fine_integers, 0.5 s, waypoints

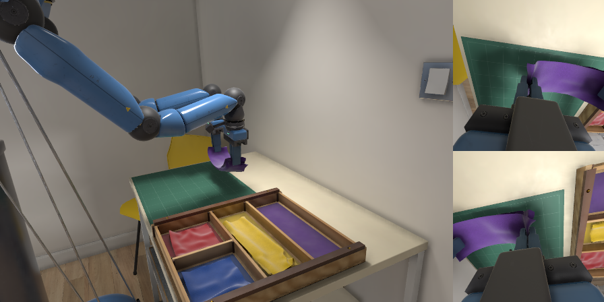R 628 -80 915, 0 8 -100, -3 -100 -8, 7. L 630 100 914, 0 -4 -100, -5 -100 4, 9. Base. Camera 195 -1021 1286, 37 88 -31, 91 -41 -7
62831,-8036,91515,-30620,410,34,664,63039,9955,91445,31055,-751,-46,889,0,0,0

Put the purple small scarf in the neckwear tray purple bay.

65064,-8356,92411,-30615,529,28,556,65311,9603,92413,31047,-730,-3,461,0,3,4
